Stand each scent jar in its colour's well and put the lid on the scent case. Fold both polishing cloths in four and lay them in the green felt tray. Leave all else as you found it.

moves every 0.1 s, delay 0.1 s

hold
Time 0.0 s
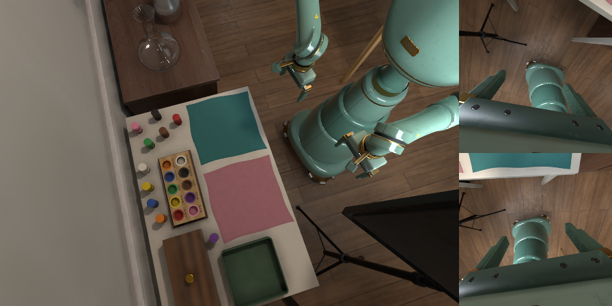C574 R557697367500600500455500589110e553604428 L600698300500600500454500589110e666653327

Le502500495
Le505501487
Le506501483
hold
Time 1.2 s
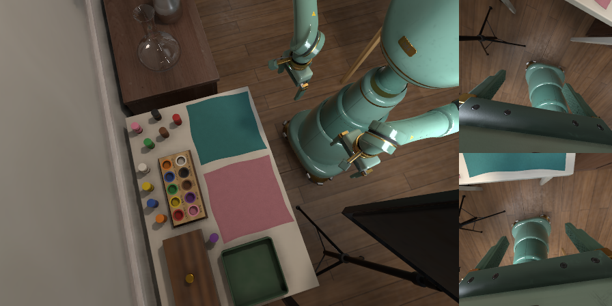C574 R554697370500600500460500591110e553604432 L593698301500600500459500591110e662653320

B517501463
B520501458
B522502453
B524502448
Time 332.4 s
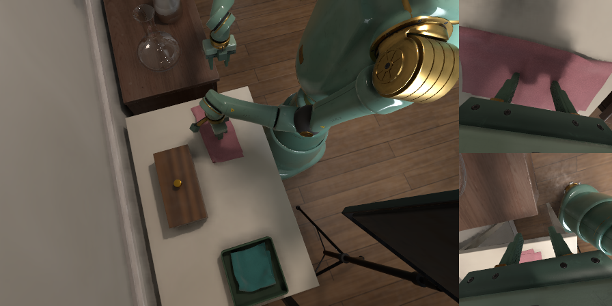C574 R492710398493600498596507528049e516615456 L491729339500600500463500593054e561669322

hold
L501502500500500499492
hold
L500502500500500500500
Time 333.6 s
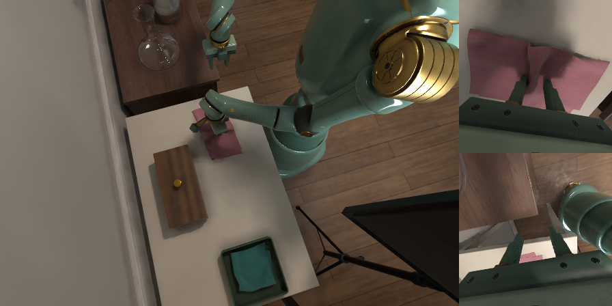C574 R491710398493600498596507528049e516615456 L491729339500600500463500593026e561669322

hold
hold
L501502500500500499492
hold
hold
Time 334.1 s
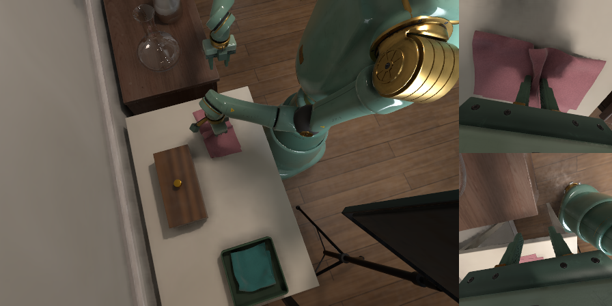C574 R491710398493600498596507528049e516615456 L491729339500600500462500593018e561669322

hold
L501502500500500500494
hold
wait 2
L501502500500500500496
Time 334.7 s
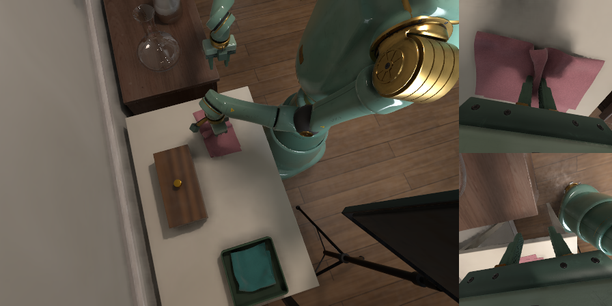C574 R491710398493600498596507528049e516615456 L491729339500600500462500593013e561669322

hold
hold
hold
L501502499500500500495
L501502499500500500495
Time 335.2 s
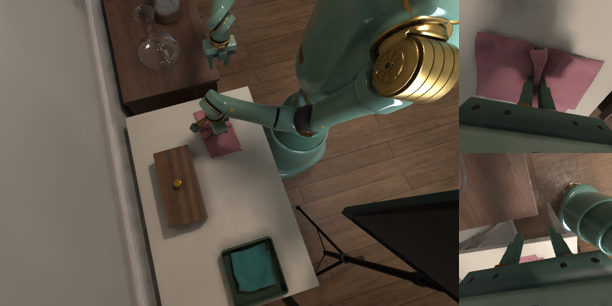C574 R491710398493600498596507528049e516615456 L491729339500600500462500593009e561669322

L501502500500500500495
L501502500500500500495
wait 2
L501497500
L501491500
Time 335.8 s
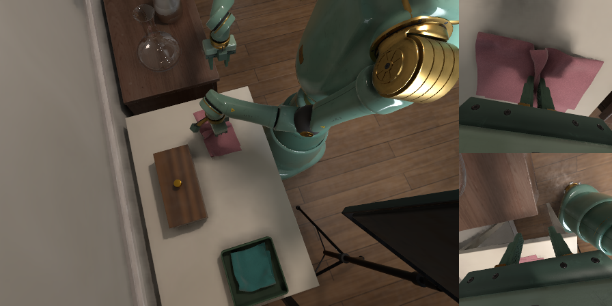C574 R491710398493600498596507528049e516615456 L491729339499600500462499593008e562670323

L500483500499500501500
L501479499499500502500
L502478498499500502500e504502499
L502478496499501502500e503502493
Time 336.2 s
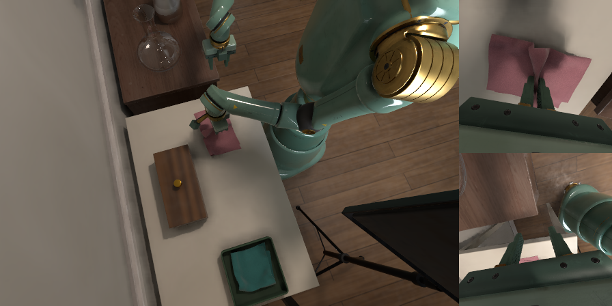C574 R491710398493600498596507528049e516615456 L491721339497600499462499593008e564670324

L502479493499501503500e505502495
L503480492499501504500e508502498
L504482491498501504500
L505483489498501504500
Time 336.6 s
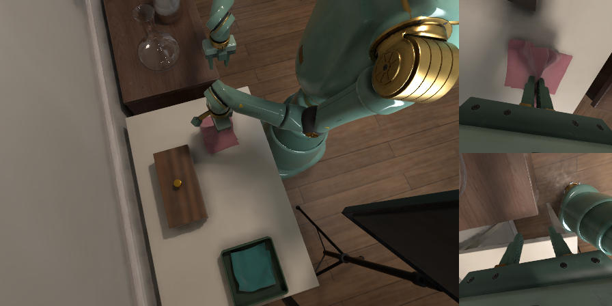C574 R491710398493600498596507528049e516615456 L492712335491600498464499593006e567671322

L505487486
L505491485499501501500
L504496490
L502499496
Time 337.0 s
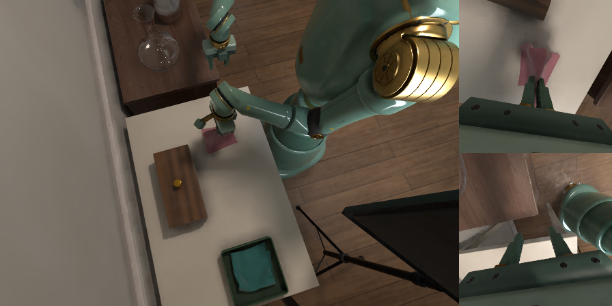C574 R491710398493600498596507528049e516615456 L494708330488599497465499594006e570672321

hold
hold
hold
hold
L502497496500500501500
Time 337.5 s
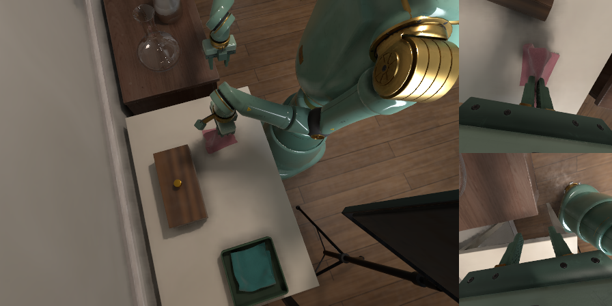C574 R491710398493600498596507528049e516615456 L494708329488599496465499594006e570672321

L504495491
L505494486500501501500
L506494482
L507497480
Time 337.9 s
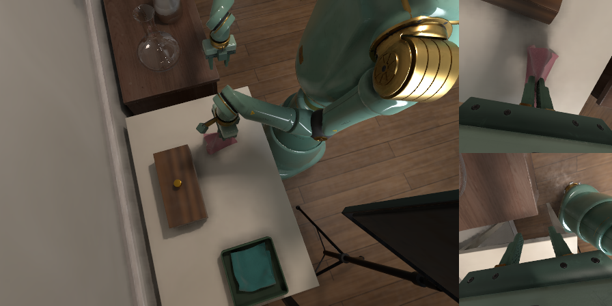C574 R491710398493600498596507528049e516615456 L496705324487599497466499594006e572672319

L507499479500501500500e507502486
L507500479
L508502479499501500500
L507504480
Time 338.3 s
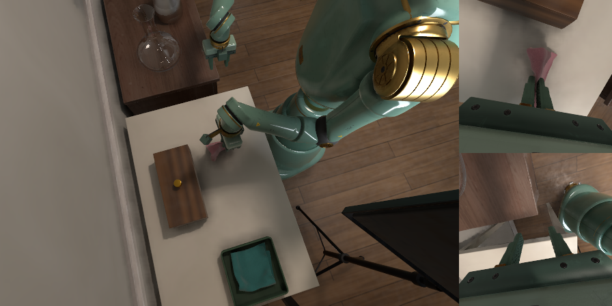C574 R491710398493600498596507528049e516615456 L499706315486599496467499594006e576673314

L506506481500501500500
L506509480500501500500
L506510480500502500500
L506510481
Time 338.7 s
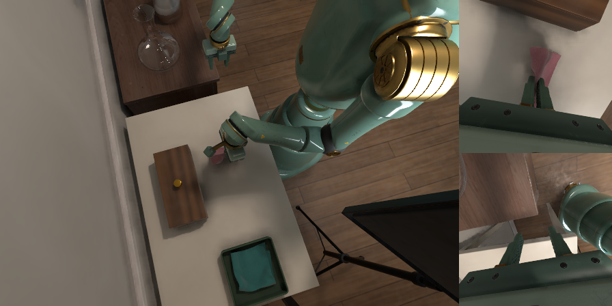C574 R491710398493600498596507528049e516615456 L502709306486599496469499595006e579673306

L506510481500501500500
L505509482499501500500
L505509482499502500500
L505509483
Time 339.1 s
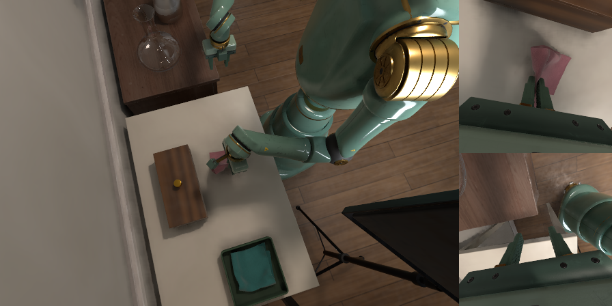C574 R491710398493600498596507528049e516615456 L504714298487599496471500596006e582672300

L505508485
L504506489500501500500
L503504492
hold
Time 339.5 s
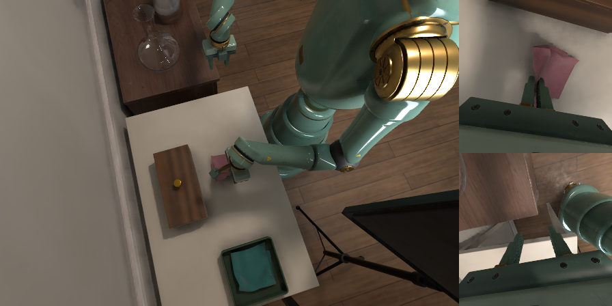C574 R491710398493600498596507528049e516615456 L506717293487599496473500596006e585671296

L500500499
hold
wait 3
L499498497
L496493488e494501504
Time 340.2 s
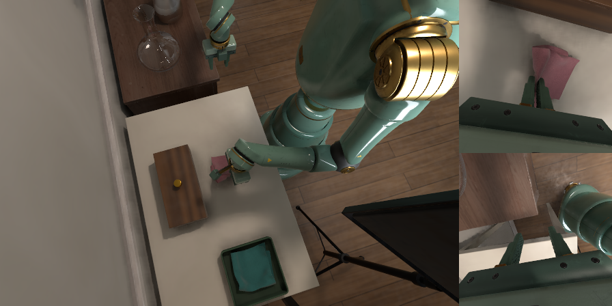C574 R491710398493600498596507528049e516615456 L506717292487599496472500596006e584671295

L493487478e487502514
L494485470500500499500e482503521
L500486465e480503525
L508489465e482502527
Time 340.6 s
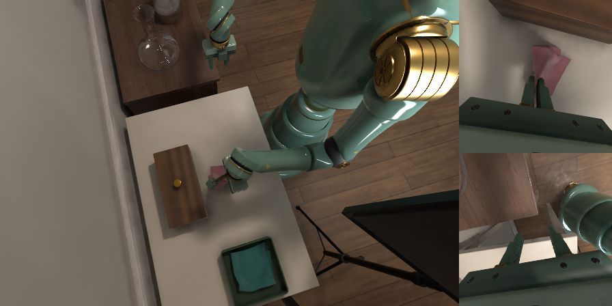C574 R491710398493600498596507528049e516615456 L503712282487599497473499596006e578672303

L516494470499500499500e486501526
L519499478e492501522
L517501487e496500515
L509501494500500499500e498500507
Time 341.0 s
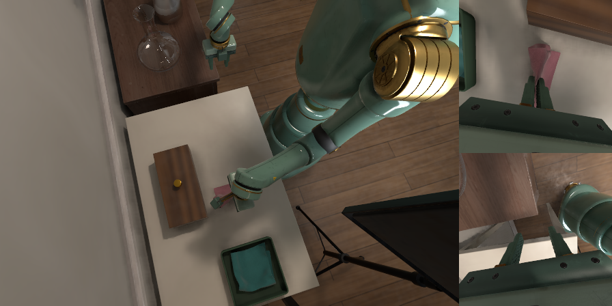C574 R491710398493600498596507528049e516615456 L509710270487599497473499596006e574673312

hold
hold
hold
hold
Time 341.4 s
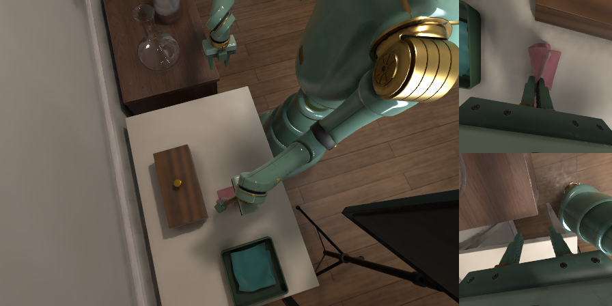C574 R491710398493600498596507528049e516615456 L510710269488599497473500596006e573673313

L500498498
L499496491e491498501
L498492480500499499500e478496501
L497487469499498499500e466493500
L499484461499498499500e457488499
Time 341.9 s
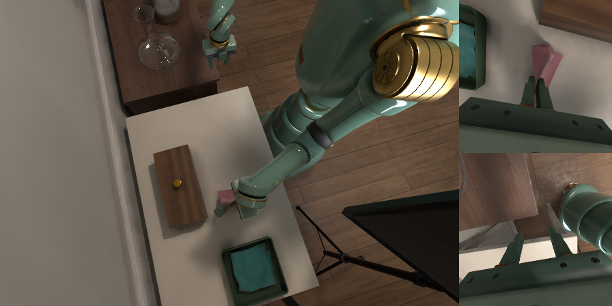C574 R491710398493600498596507528049e516615456 L510707263489599497472499596006e565671312

L504484458500498499500e452483497
L509486461500499498500e452480497
L512491470e458480499
L512496483499502498500e469482503
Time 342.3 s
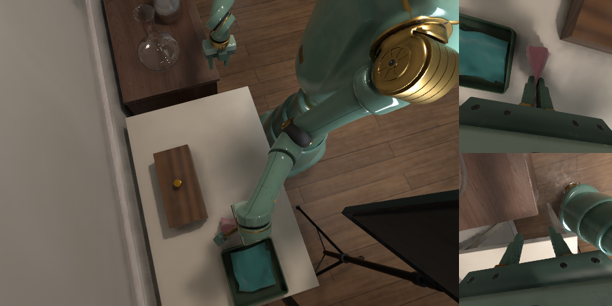C574 R491710398493600498596507528049e516615456 L512701246490599498470499595006e545663311

L509500494499502498500e480487505
L506501499500501498500e490493504
L503500500500501499500e497498502
hold
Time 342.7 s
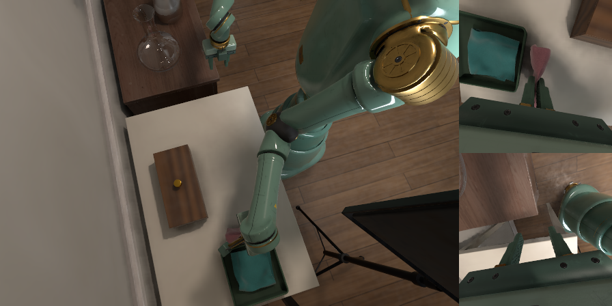C574 R491710398493600498596507528049e516615456 L515701243492600498472500596006e539659313

hold
hold
hold
hold
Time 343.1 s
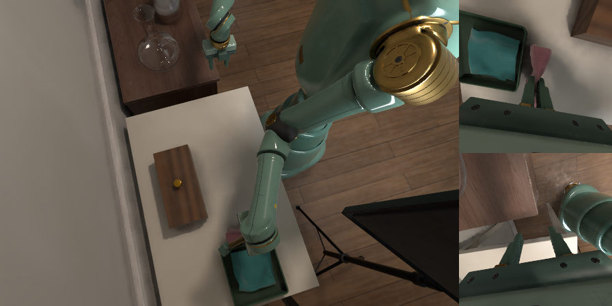C574 R491710398493600498596507528049e516615456 L515701243492600498473500596006e539659313

hold
hold
hold
hold
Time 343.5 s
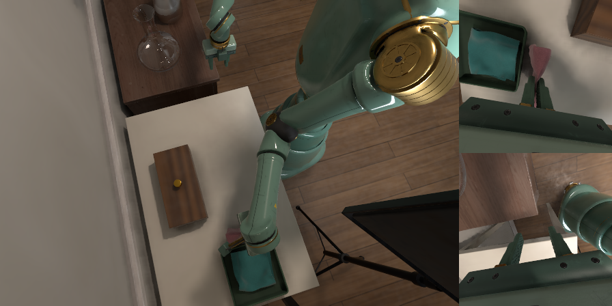C574 R491710398493600498596507528049e516615456 L515701243492600498473500596006e539659313

hold
hold
hold
hold
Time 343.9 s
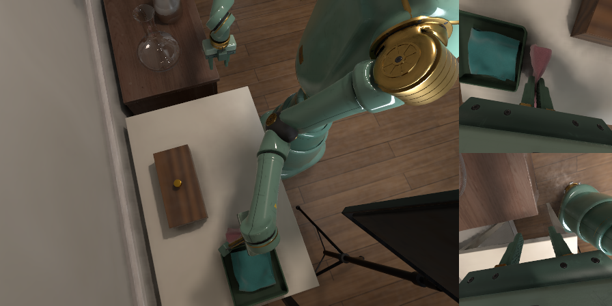C574 R491710398493600498596507528049e516615456 L515701243492600498473500596006e539659313

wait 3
L501500495
L502501490
L503501484500500499500
L504502481500500498500
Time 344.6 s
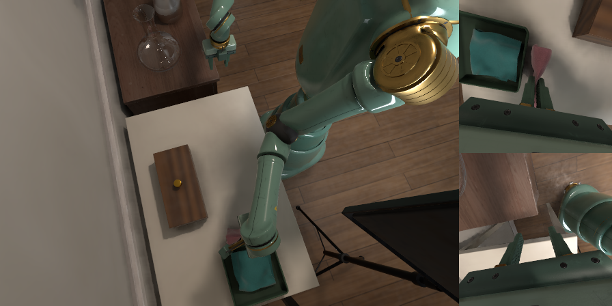C574 R491710398493600498596507528049e516615456 L515702240492600498473500596006e539659309

L504502479
L504503479500500499500
L505504480500500499500
L505506481500500498500
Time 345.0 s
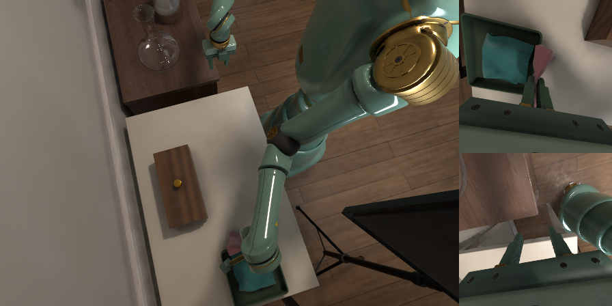C574 R491710398493600498596507528049e516615456 L517703231495600499473500596006e540658300

L504508482
L504510482500500499500
L504511483500500499500
L504511483500500499500
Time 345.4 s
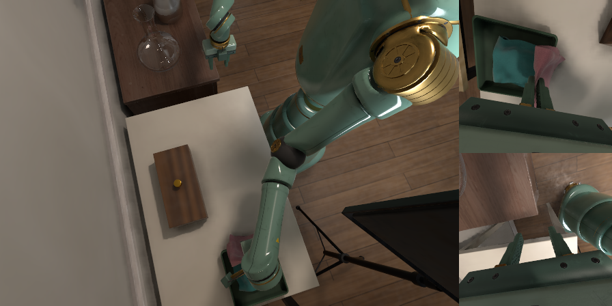C574 R491710398493600498596507528049e516615456 L519707223497600499473500596006e543658291

L504512484500500499500
L504513485500500499500
L504513485
L504513486500500500500
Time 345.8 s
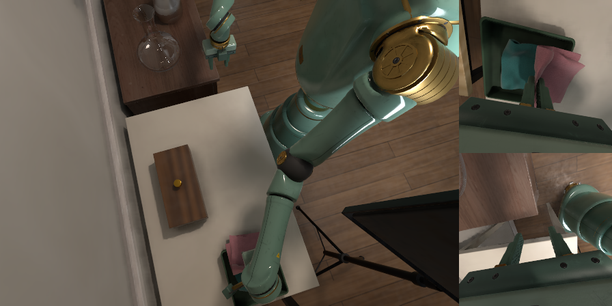C574 R491710398493600498596507528049e516615456 L520713216499600500473500596006e547657283

L502508492500500500500
hold
hold
hold
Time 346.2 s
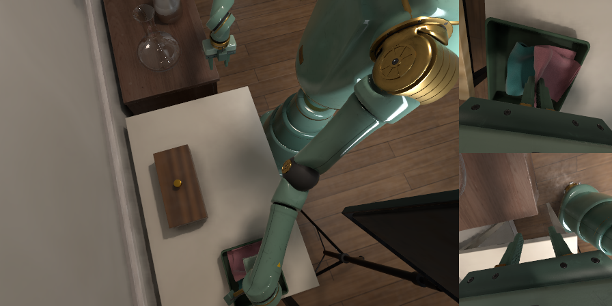C574 R491710398493600498596507528049e516615456 L521716214500600500473500596006e548656280

hold
L501502496
L502505493
L503507490
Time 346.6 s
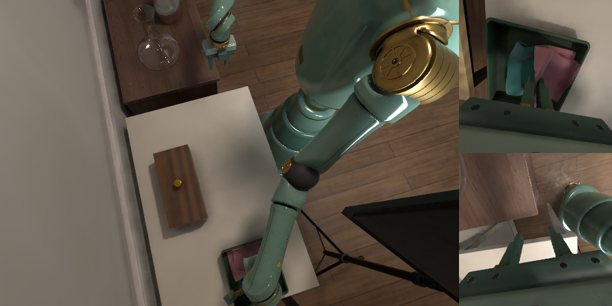C574 R491710398493600498596507528049e516615456 L521717212500600500473500596006e549656278

L504508487
L505508485
L504507485
L503505489
